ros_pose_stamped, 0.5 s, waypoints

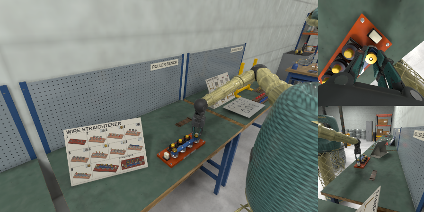R 495 -368 86, 0 0 -100, -100 -7 0, 26. Base. Camera 290 603 808, 41 -79 -46, -88 -47 2
pose: {position: {x: 0.4949, y: -0.3683, z: 0.0858}, orientation: {x: 0.733, y: -0.680, z: 0.000, w: 0.002}}
gripper: {position: 0.0259}
base: {forward: 0.0000, left: 0.0000, turn_left: 0.000}

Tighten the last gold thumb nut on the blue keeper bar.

pose: {position: {x: 0.4942, y: -0.3678, z: 0.0864}, orientation: {x: 0.661, y: -0.750, z: -0.004, w: 0.004}}
gripper: {position: 0.0163}
base: {forward: 0.0000, left: 0.0001, turn_left: 0.000}
